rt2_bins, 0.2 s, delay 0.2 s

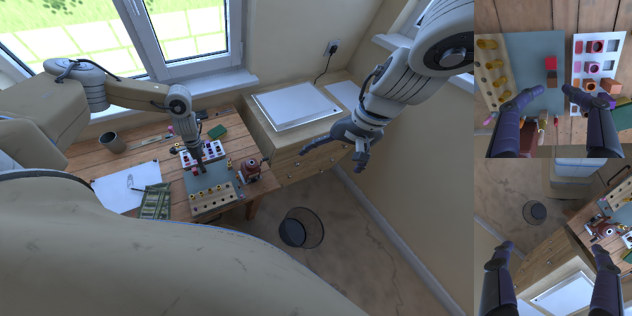R 390 -123 298, 0 0 -100, 0 100 0, 126, tips 0 -74 146, 0 74 147. L 348 302 82, 0 0 -100, 73 68 0, 28, tips 0 23 146, 0 -22 146. Base. Camera 83 27 668, 50 20 -84, 37 -93 0

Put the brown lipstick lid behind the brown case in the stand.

0 128 128 128 128 128 128 0 128 128 128 128 128 128 128 128 122 128 128 128 198 128 128 128 128 128 128 128 128 128
